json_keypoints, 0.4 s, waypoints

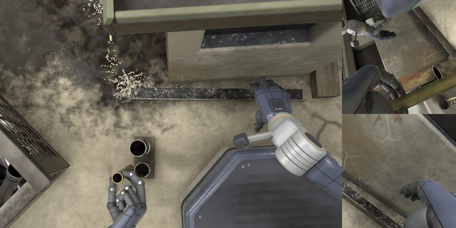R 359 39 227, 0 0 -100, 100 0 0, 96, tips 15 -12 123, 21 106 124, 4 106 125, -13 107 122, -28 104 102. L 199 393 301, 90 31 -32, -32 95 1, 18, tips 13 -31 124, 22 -63 125, 5 -64 125, -10 -43 56, -22 -42 51. Camera 283 262 978, 9 0 -100, -6 -100 -1
{"right": {"points": [359.4, 39.5, 347.4, 301.1, 39.2, 227.5, 417.1, 39.4, 227.2], "thumb": [14.9, -12.0, 123.1], "index": [21.1, 105.6, 124.2], "middle": [3.9, 106.3, 125.3], "ring": [-12.6, 106.7, 121.6], "little": [-28.2, 104.3, 102.2]}, "left": {"points": [91.5, 355.7, 339.6, 192.9, 410.4, 301.3, 205.0, 374.8, 300.8], "thumb": [13.4, -30.7, 123.8], "index": [22.5, -63.0, 125.3], "middle": [4.6, -63.7, 125.0], "ring": [-10.0, -43.3, 55.9], "little": [-22.0, -41.9, 51.0]}}

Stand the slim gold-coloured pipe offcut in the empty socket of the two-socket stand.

{"right": {"points": [359.4, 39.3, 347.2, 301.3, 39.2, 227.3, 417.3, 39.3, 227.2]}, "left": {"points": [77.3, 346.0, 335.2, 186.6, 377.7, 295.7, 190.7, 355.2, 295.6], "thumb": [17.6, -69.6, 103.9], "index": [20.5, -40.6, 116.3], "middle": [5.0, -44.1, 115.8], "ring": [-10.2, -43.5, 55.8], "little": [-21.3, -41.1, 51.5]}}
